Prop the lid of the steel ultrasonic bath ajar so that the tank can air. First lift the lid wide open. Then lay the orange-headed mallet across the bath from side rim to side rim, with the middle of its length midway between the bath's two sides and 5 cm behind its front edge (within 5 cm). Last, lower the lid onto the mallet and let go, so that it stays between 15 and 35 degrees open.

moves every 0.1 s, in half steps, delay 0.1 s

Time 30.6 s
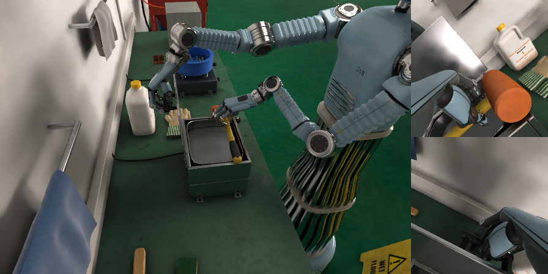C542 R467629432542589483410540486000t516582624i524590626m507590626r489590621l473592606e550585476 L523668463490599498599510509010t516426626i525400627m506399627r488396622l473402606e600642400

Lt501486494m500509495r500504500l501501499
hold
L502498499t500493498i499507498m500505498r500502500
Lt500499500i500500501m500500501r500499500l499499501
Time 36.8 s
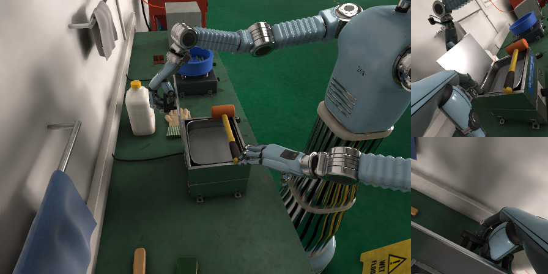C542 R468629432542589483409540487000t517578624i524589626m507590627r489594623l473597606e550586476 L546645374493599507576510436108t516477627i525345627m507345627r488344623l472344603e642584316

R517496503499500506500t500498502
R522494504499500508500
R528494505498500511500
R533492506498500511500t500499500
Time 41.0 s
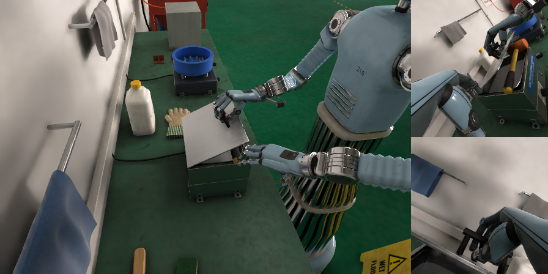C542 R518647439460587470412455486000t516578624i524590627m506590626r489590623l471599607e611647519 L546645374493600507576510436108t516477627i525345627m507345627r488344623l472344603e642584316

R504498502501502504500
Ri498494498
R504496502t501506498
hold
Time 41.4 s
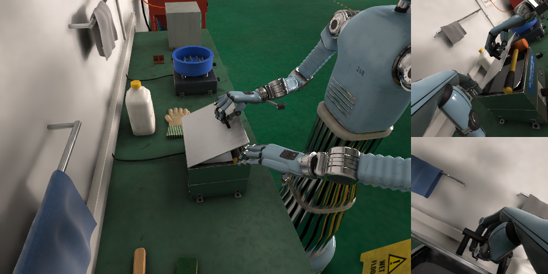C542 R518648439458586470413453487000t516581623i525589626m507589626r489590623l472599607e613648518 L546645374493600507576510436108t516477627i525345627m507345627r488344623l472344603e642584316

Rt501504498
R504496502t500500499i499497499m499499500
Rt500496501i500499500m499500500
R506498501t499494502i500501501m500501501
R507500503
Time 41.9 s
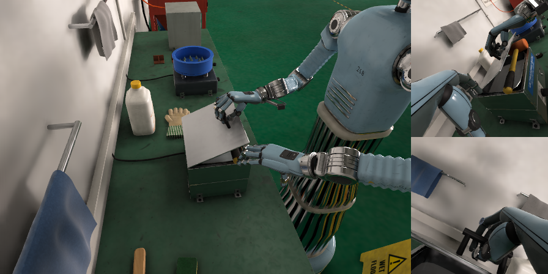C542 R518648439458586470413453487000t516578624i525589627m506589627r489590623l472599607e613648518 L546645374493600507576510436108t516477627i525345627m507345627r488344623l472344603e642584316

R507502503t500497501
R507504503t501504499i499497499m500499500
R507504503t501510496i498494497m500497498
R507502503t501512495i498492496m499496498
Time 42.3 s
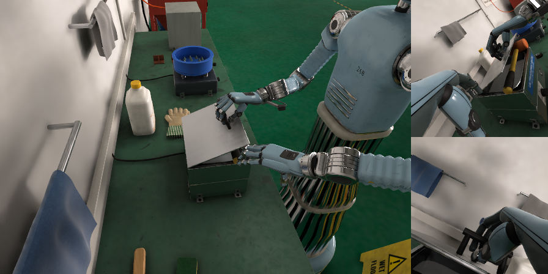C542 R519649440458586470413452486000t516577625i525589627m507589627r489590623l472599607e615648518 L546645374493600507576510436108t516477627i525345627m507345627r488344623l472344603e642584316

Rt501508497i499494497
Rt500501500i500497499m500499500
Rt500496501i500500501m500501500
Rt500495502i500501501m501501501
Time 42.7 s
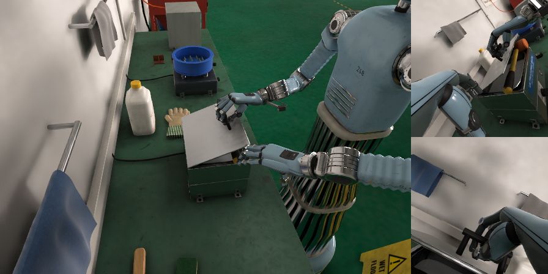C542 R520649440458586470413453487000t516579624i525589627m506589627r489590623l472599606e615649518 L546645374493600507576510436108t516477627i525345627m507345627r488344623l472344603e642584316

Rt500496501
Ri500501500l501499500
Rt500498502i501505500m500506500r500505500l500503500
Rt500494503i500513500m500514500r500511501l500510500
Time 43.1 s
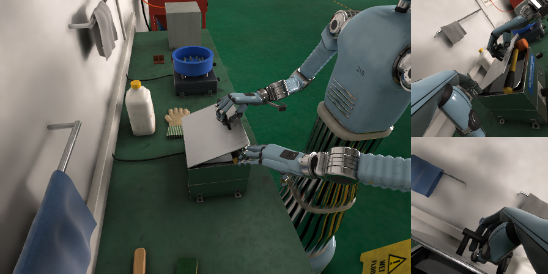C542 R520649440458586470413453487000t516575625i525590628m507590627r489590623l472599607e616649518 L546645374493600507576510436108t516477627i525345627m507345627r488344623l472344603e642584316

Rt500492501i499514500m500517500r500517500l500510500
Rt501494500i500517500m500515500l500508500
Rt501495499i500512500m500511500r500511499l501510499
Rt501496498r500507500l501507499
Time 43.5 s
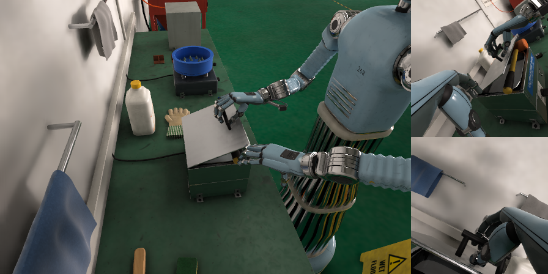C542 R520649440457585470413452487021t516570626i525608628m507608627r489607623l472610607e616649518 L546645374493600507576510436108t516477627i525345627m507345627r488344623l472344603e642584316

Rt501500498r500505500
hold
hold
hold
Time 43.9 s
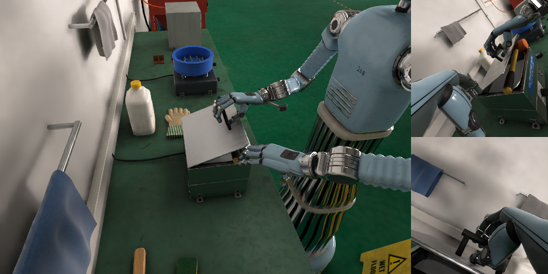C542 R520649440457586471413452487026t517570624i525612628m507612627r489613623l473616606e616649518 L546645374493600507576510436108t516477627i525345627m507345627r488344623l472344603e642584316

Rt499496501
Rt499499500
Rt499498500
Rt499499499
Rt499498500
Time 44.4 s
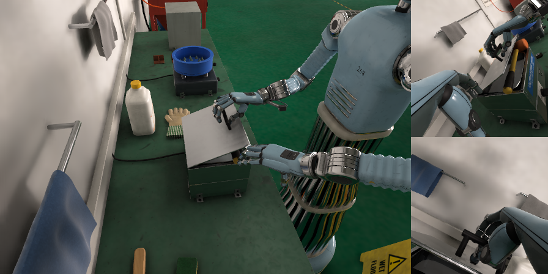C542 R520649440457586471413452487026t517570624i525612628m507612627r489613623l473616606e615649518 L546645374493600507576510436108t516477627i525345627m507345627r488344623l472344603e642584316

Rt500499500
Rt499496501
Rt500499500
R500500500t500500501
Rt500499501
Rt500499500
Rt500497500
Rt500499500
Rt499496501
Rt500499500
Rt500500501
Rt500499501
Rt500499500
Rt500497500
Rt500499500
Rt500496501
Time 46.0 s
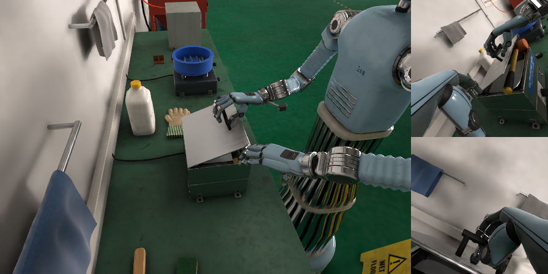C542 R520649440457586471413452487026t517570623i525612628m507612627r489613623l473616606e615649518 L546645374493600507576510436108t516477627i525345627m507345627r488344623l472344603e642584316

Rt500499500
Rt500500501
Rt500499501
Rt500499500
Rt500498500
Rt500499500
Rt499496501
Rt500499500
Rt499500500
Rt500499500
Rt500499500
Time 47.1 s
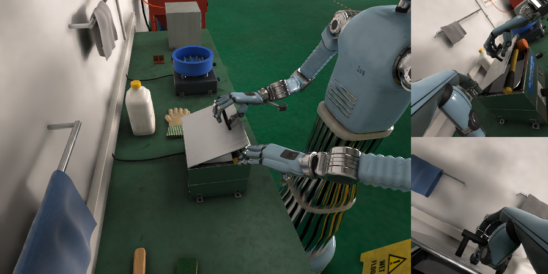C542 R520649440458586471413452487026t517570623i525612628m507612627r489613623l473616606e615649518 L546645374493600507576510436108t516477627i525345627m507345627r488344623l472344603e642584316

Rt500498500
Rt500500501
Rt499496501
Rt500499500
Rt499500500
Rt500499501
Rt500499500
Rt500498500
R500500500t500499500
R500498500t499496501
R500496500t500499500
R498494501t500501500
R498494501t500498501
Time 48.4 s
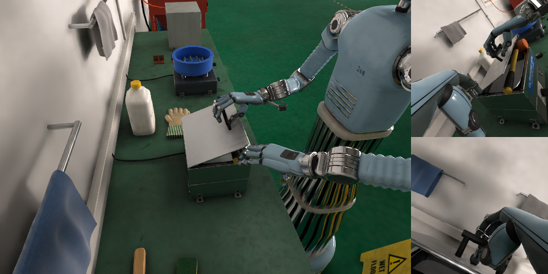C542 R520649440458586471413452487028t517568624i525612628m507612627r489613623l473616606e615649518 L546645374493599507576510436108t516477627i525345627m507345627r488344623l472344603e642584316

Rt500498502
R499496498t499496503
R499496498
R498496501t500501500
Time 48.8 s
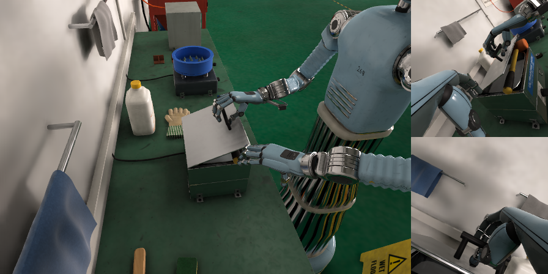C542 R520648440457586471413452487030t517566625i525612628m507612627r489613623l473616606e614648518 L546645374493600507576510436108t516477627i525345627m507345627r488344623l472344603e642584316

Rt501502498
Rt500502499
Rt500500499
Rt500499500
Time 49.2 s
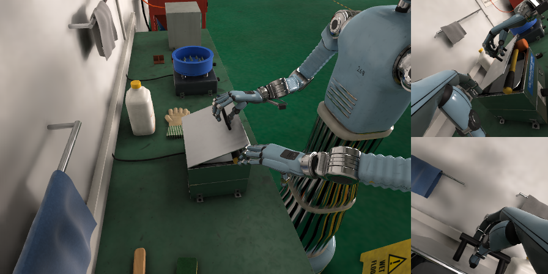C542 R519647440457586471413452487029t516567626i525612628m507612627r489613623l473616606e614648518 L546645374493600507576510436108t516477627i525345627m507345627r488344623l472344603e642584316

hold
Rt500493501i500505500m500505500r500505500l500505500
R503496500t500482502i500517500m500517500r500516500l500515500
R507490503t500473501i500527500m499522502r500523500l500528500
R511482505500500497500t500467501i500535500m499526501r500531502l500534497
R513476505503500493500t500459495i499523499m500528499r500525499l500523497
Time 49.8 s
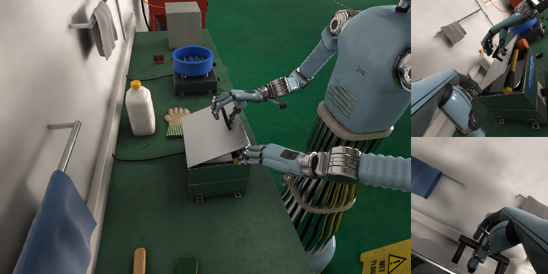C542 R520645440457585471413452487055t517556628i525628628m507627628r489627623l472632607e614648518 L546645374493600507576510436108t516477627i525345627m507345627r488344623l472344603e642584316

R515470507505500487500t500464494i499514499l500510497
R514464510506502481500t500471492i500506499r500509498l501500500
R509458513510502479500t500481493l500501499e436478496
R502446513510500476500t499501500m500501500e418470491
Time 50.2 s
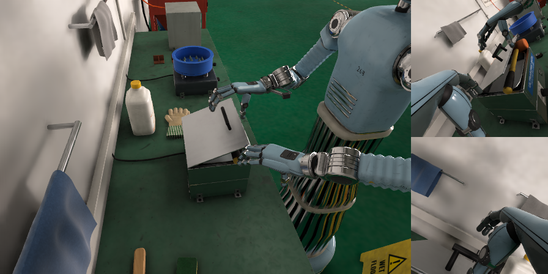C542 R522638441465590473409460486108t517517625i525653628m507654627r489653622l472655604e607646519 L546645374493600507576510436108t516477627i525345627m507345627r488344623l472344603e642584316

R498444514510500476500t499507503e413466480
R498442514510502476500t499508503e413462473
R497444517512502475500
R494446516512500475500
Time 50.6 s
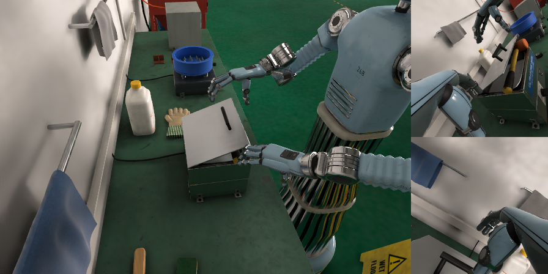C542 R523627445481596480404478485108t516519625i525655627m507655627r489656622l472656603e590639516 L546645374493600507576510436108t516477627i525345627m507345627r488344623l472344603e642584316

R493454515508500477500
R494462512508502480500t500499500
R496474508505502487500e459464487
R498484504504500492500e474472501
